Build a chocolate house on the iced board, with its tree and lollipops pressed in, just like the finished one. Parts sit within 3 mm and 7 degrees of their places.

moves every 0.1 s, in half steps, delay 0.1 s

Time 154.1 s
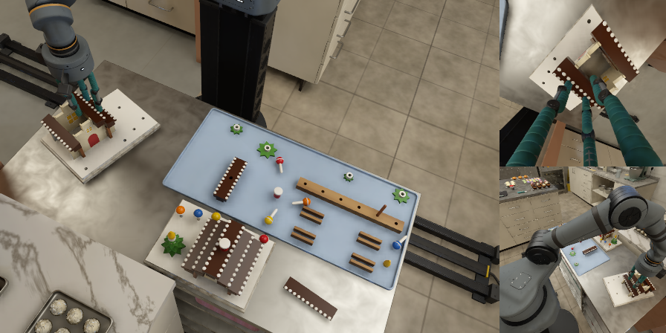C559 R413722423501600500433501425044e450613451

R500506500
R500506500
hold
hold
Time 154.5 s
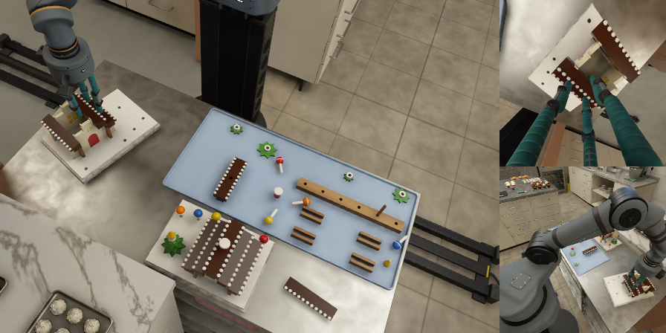C559 R413724423501600500433501425044e450614450

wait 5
R500502498500500500515
R500500500500500500512
hold
hold
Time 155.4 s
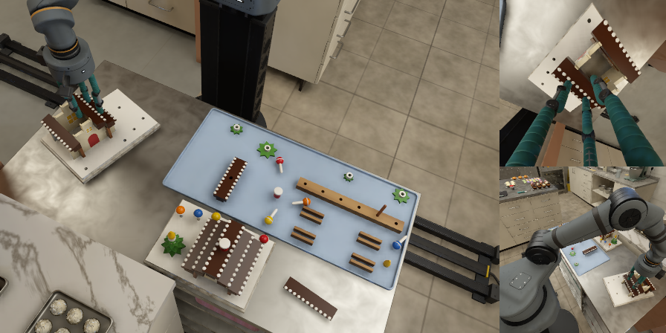C559 R413724423501600500434501425052e450614450

hold
hold
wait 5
R500488500
R500474500
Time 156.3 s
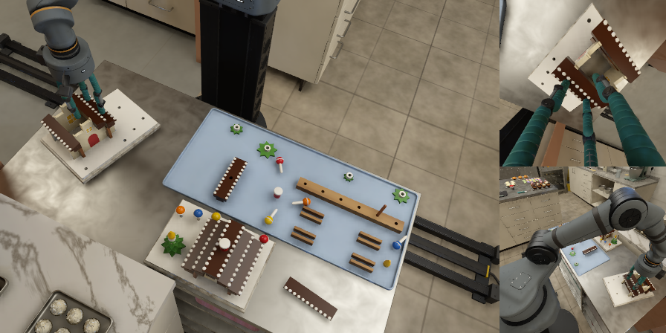C559 R413723423501600500433501425056e450613451

R502452502
R502436502500496500500
R504442499500488500500
R507462495500480500500
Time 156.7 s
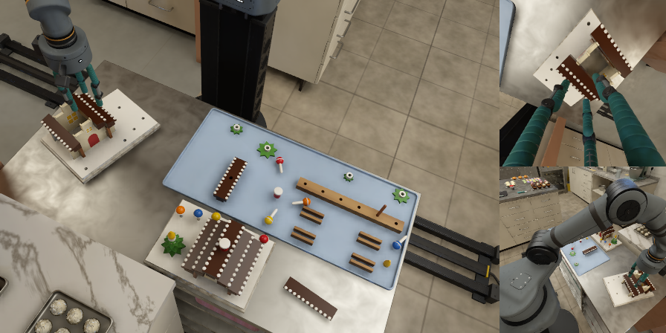C559 R413714424501600500434501425056e453608452

R508482491500472498500
R510494488500466498500
R510498488500464500500
R510498490500464500500
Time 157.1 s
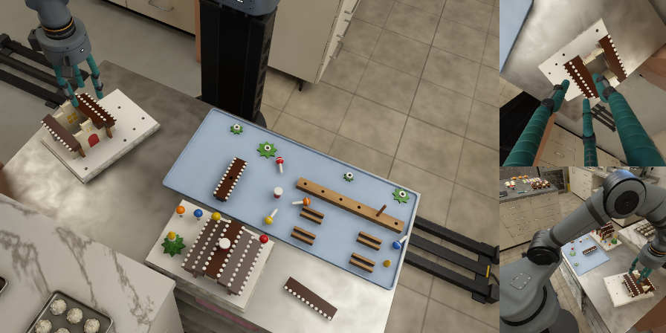C559 R415709422501600500450501413056e455605453

R512498490500464500500
R512500490500464500500
R512500490500464500500
R510498490500464500500
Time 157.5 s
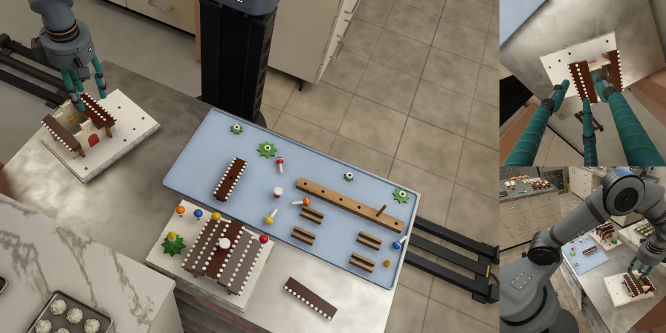C559 R418708419501600501479501402056e456604451

R510498490500464500500
R510498490500464500500
R510500492500464500500
R510498490500464500500
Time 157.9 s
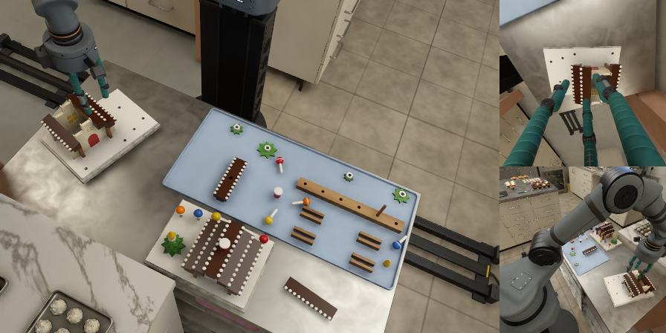C559 R420708417500600501503501400056e457603450

R512498490500464500500
R512498490500464500500
R510498490500464500500
R510498492500464498500
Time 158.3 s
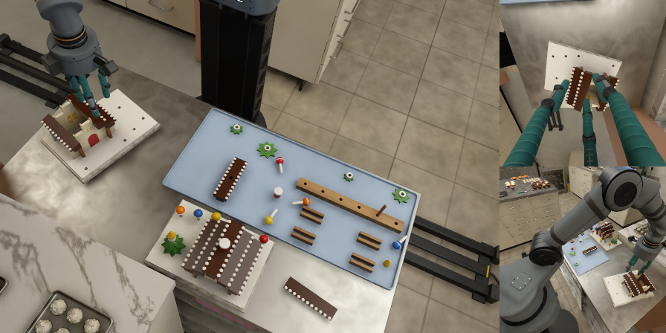C559 R422708415500600501534501406056e459602449

R510498490500464498500
R510498490498464500500e509504497
R512498490498464500500
R514498490500464500500
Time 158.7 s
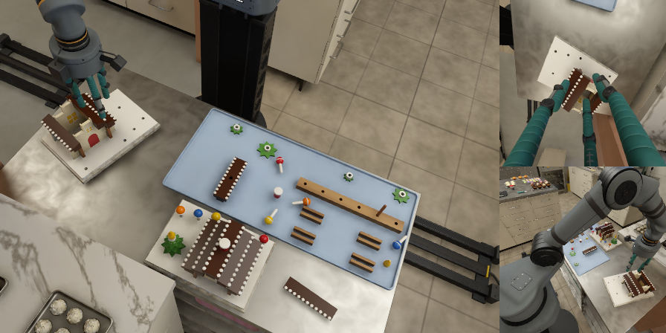C559 R424707413500600501555500417056e460602448

R510498490500464500500
R510500492500464500500
R510500492500464500500
R510498490500464500500
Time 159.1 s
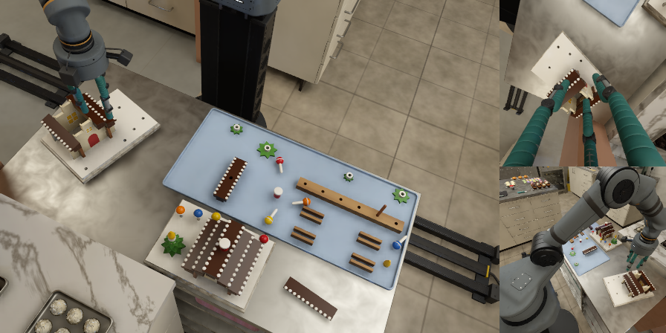C559 R427707411500600501576500435056e461602447

R510498490500466500500
R508500491500466500500
R508500491500464500500
R510500492500464500500
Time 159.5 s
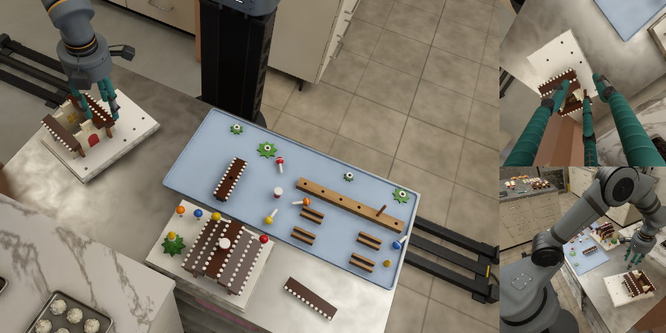C559 R429707408500600501592501461056e462601446

R510500492500464500500
R510500492500464500500
R510500492500464498500
R510500492500464498500
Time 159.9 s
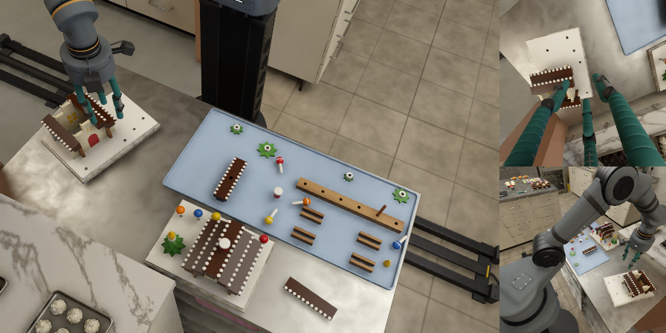C559 R431707407499600501599501484056e463601445

R507500493500464500500
R507500493500464500500
R510500492500464500500
R510500490500464500500
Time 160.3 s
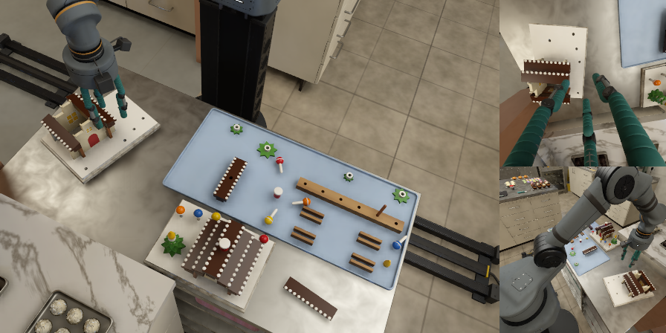C559 R433707405500600501599500512056e463601444

R508500491500464500500
R508500491500464500500
R510500492500464500500
R512500492500464500500
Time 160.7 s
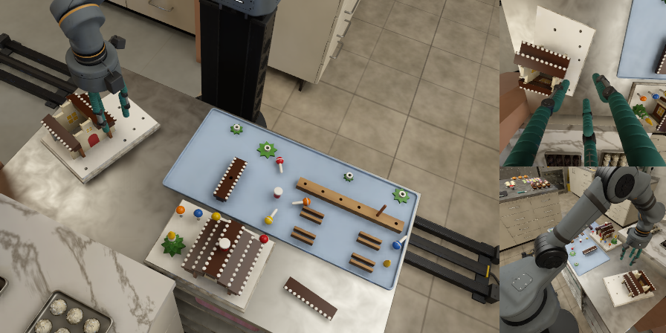C559 R435707403499600501591500541056e464600443

R510502492498466500500
R510502492498466500500
R508500491500464498500
R510500492500464498500
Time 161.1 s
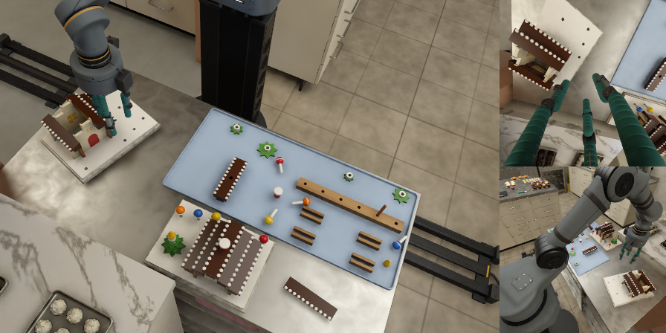C559 R437707401499600500577501564056e464600442

R510500492500468500500
R507498493500472500500
R505498495500480500500
R503500496500488500500
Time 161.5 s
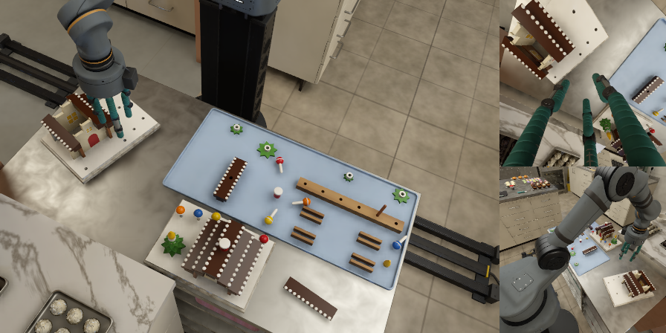C559 R439706400500600500560500580056e464600442

R502502498500494500500
R500500500
R500500500
hold
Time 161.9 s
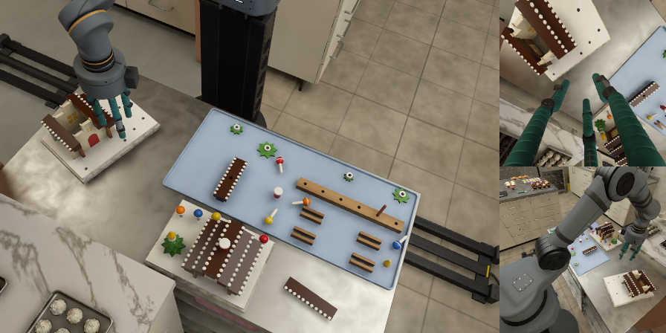C559 R439707399500600500556500583056e464600441

hold
B500504500
B500511500
B500518500
B500526500
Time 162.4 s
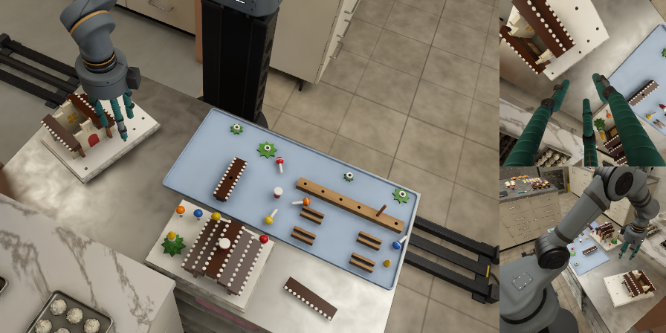C559 R443707398500600500557500582056e468600440

B500533500
B500540500
B500546499
B500551499
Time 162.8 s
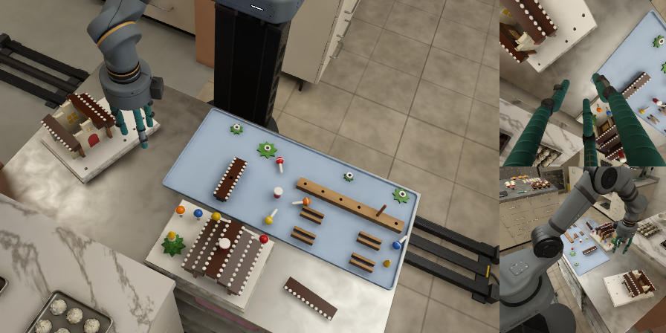C559 R458707391500600500557500582056e483600433

B500556500
B500561500
B500565499
B500567499
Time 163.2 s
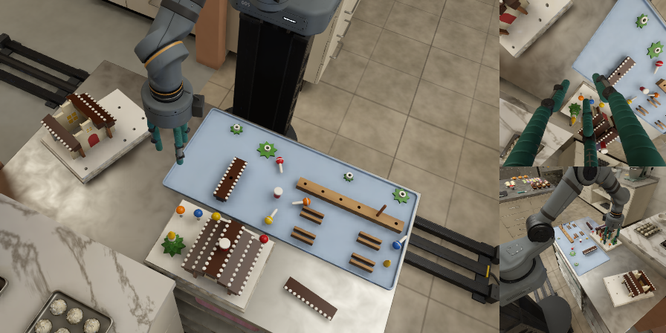C559 R478707381500600500557500582056e500600425

B500569500
B499571500
B499572500
B500572499
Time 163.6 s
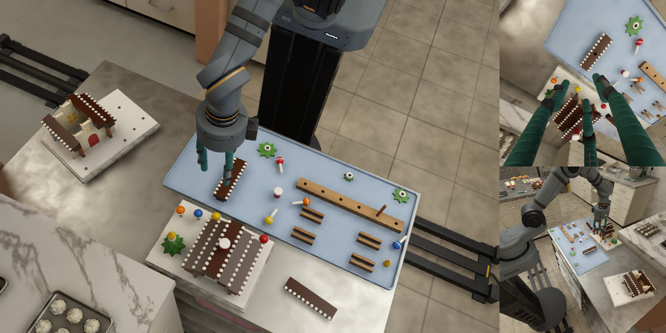C559 R509707367500600500557500582056e534600409

B500571499
B500570500
B500567500
B499563499
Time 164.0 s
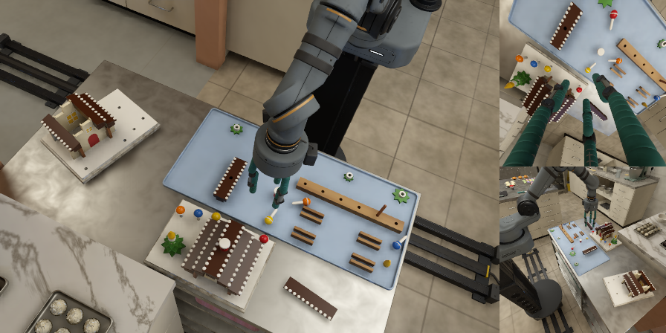C559 R533707356500600500557500582056e555600400

B499559499
B500555500
B500550500
B499544500
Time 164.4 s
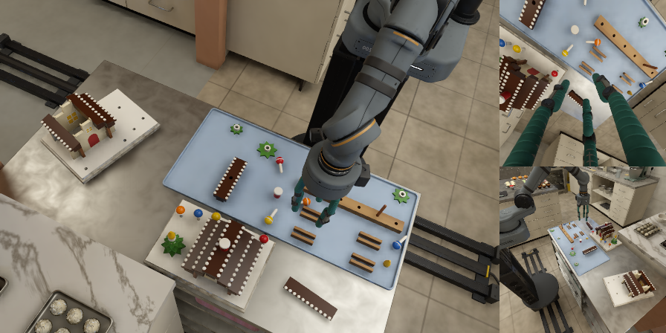C559 R556707346500600500557500582056e579600389

B499537500
B500530500
B500523500
B500516500
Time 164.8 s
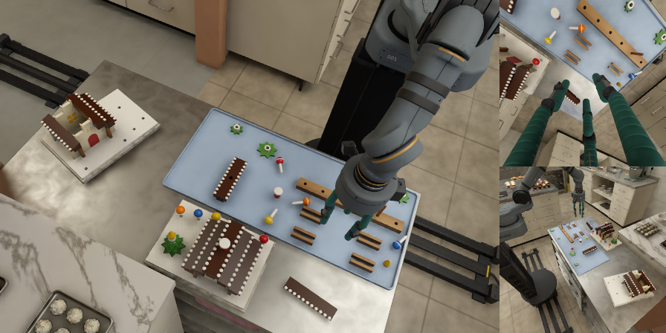C559 R570707340499600500557500582056e594600382

B500508500
hold
hold
hold
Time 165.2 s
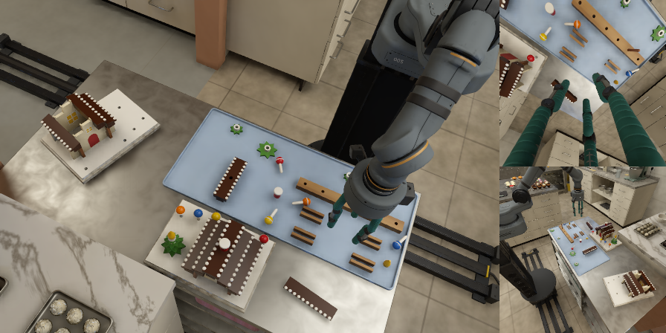C559 R573707338500600500557500582056e598600380

hold
hold
hold
hold
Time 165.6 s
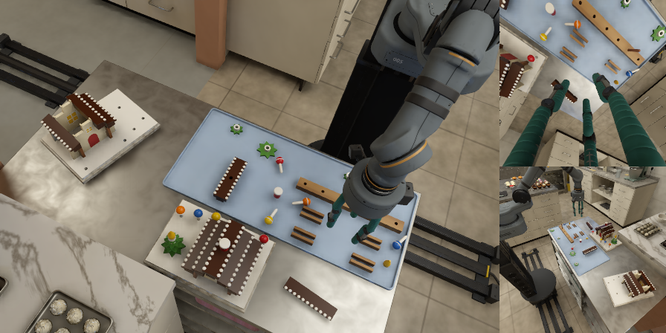C559 R573707338500600500557500582056e598600380

hold
R500508500e500508500
R500524500e500524500
R500538500e500538500
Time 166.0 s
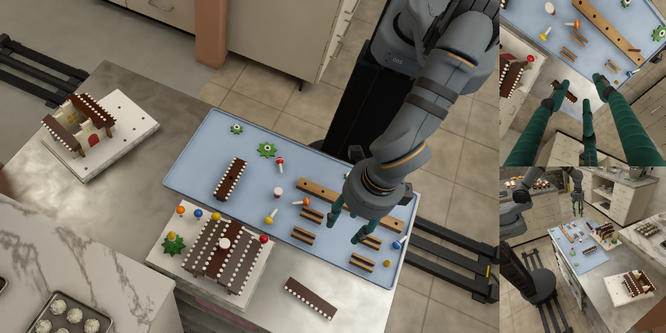C559 R573708338500600500557500582056e598601380

R500550500e498546498
R500554500e499548496
R500548500e498544498
R500538500e500538500
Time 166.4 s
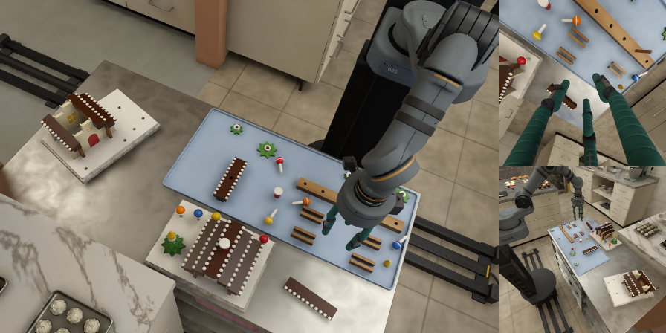C559 R573719338500600500557500582056e598610380

R500534500e502536502
R500538500e500538500
R500538500e500538500
R500536500e500536502
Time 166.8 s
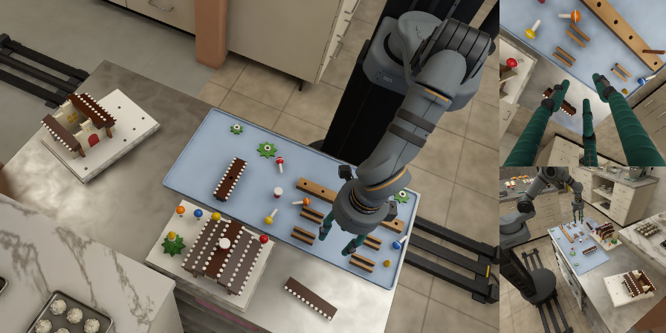C559 R573727338500600500557500582056e598619380

R500526500e503534505
R500512500
hold
hold
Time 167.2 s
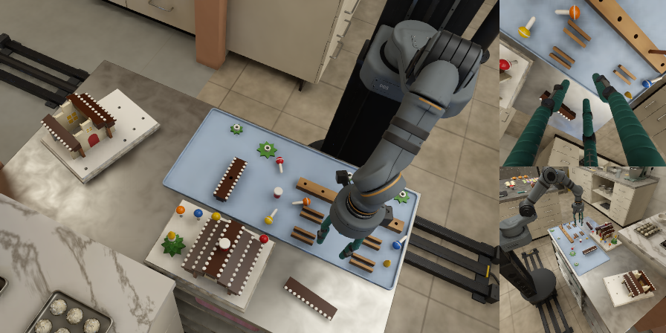C559 R573731338500600500557500582056e598625380

hold
hold
R497502491
R493504482498500502500
R484504467
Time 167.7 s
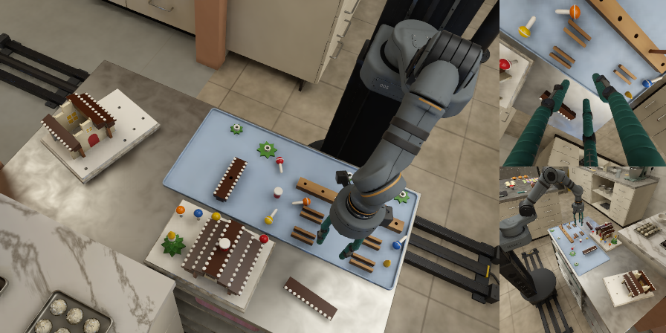C559 R572732337500600500557500582056e598626379

R476502451495500503500
R467504435495500503500
R463504426493500503500
R459506421493498505500
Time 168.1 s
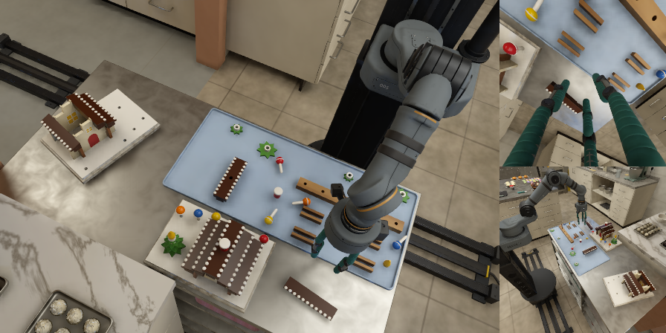C559 R567732326498600498557503582056e593635373

R461508422493498505500
R469518435493500503500
R478528451
R485528469496500501500
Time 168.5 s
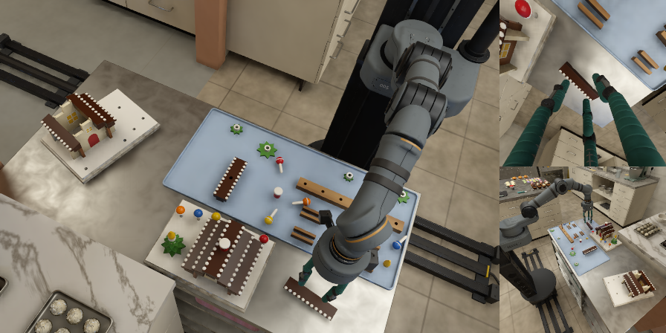C559 R560734312495600495557507582056e589646367

R491522480
R496510491
hold
hold
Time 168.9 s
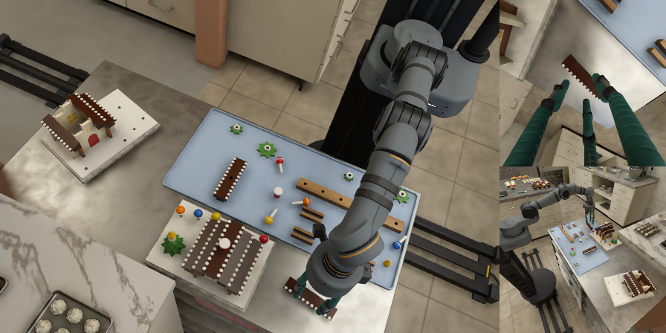C559 R558739308495600493557508582056e587654365

hold
hold
hold
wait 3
R498510500
